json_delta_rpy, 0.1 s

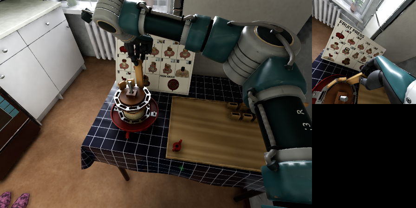R 608 87 283, 1 -1 -100, 92 -38 1, 5, tips 15 37 124, 24 57 125, 6 56 125, -10 42 56, -22 41 52. Base. Camera 132 2 596, 65 2 -76, 4 -100 0

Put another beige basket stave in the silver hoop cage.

{"arm": {"position": {"x": -0.2, "y": 0.1, "z": -13.7}, "grip": 0.00}}
